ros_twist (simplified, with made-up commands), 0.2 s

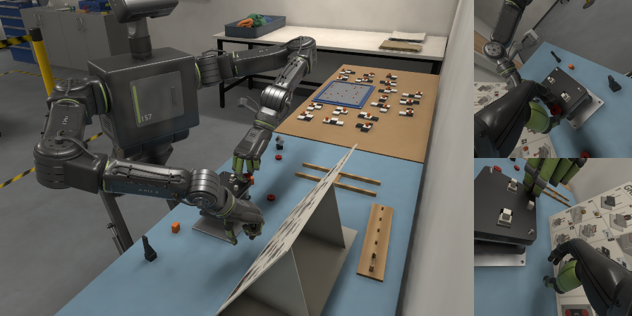R 518 -13 58, 0 0 -100, 11 99 0, 31, tips 15 24 125, 24 70 125, 6 69 125, -10 40 66, -21 39 59. L 391 105 132, 1 0 -100, -19 98 0, 17, tips 16 -31 124, 24 -63 125, 6 -63 125, -10 -42 57, -22 -42 51. Base. Camera 1053 -429 673, -69 52 -50, 61 79 -2

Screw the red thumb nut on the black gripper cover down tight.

right_twist: {linear: {x: 0.000, y: 0.002, z: 0.000}, angular: {x: 0.00, y: 0.00, z: 0.00}}
right_gripper: {position: 0.031}
right_thumb: {thumb_x: 0.000, thumb_y: 0.000, thumb_z: 0.000}
right_index: {index_x: 0.000, index_y: 0.000, index_z: 0.000}
right_middle: {middle_x: 0.000, middle_y: 0.000, middle_z: 0.000}
right_ring: {ring_x: 0.000, ring_y: 0.000, ring_z: 0.000}
right_little: {little_x: 0.000, little_y: 0.000, little_z: 0.000}
left_twist: {linear: {x: 0.003, y: 0.002, z: 0.002}, angular: {x: 0.02, y: -0.01, z: -1.53}}
left_gripper: {position: 0.002}
left_thumb: {thumb_x: 0.000, thumb_y: 0.000, thumb_z: 0.000}
left_index: {index_x: 0.000, index_y: 0.000, index_z: 0.000}
left_middle: {middle_x: 0.000, middle_y: 0.000, middle_z: 0.000}
left_ring: {ring_x: 0.000, ring_y: 0.000, ring_z: 0.000}
left_little: {little_x: 0.000, little_y: 0.000, little_z: 0.000}
cmd_vel: {linear: {x: 0.000, y: 0.000}, angular: {z: 0.00}}
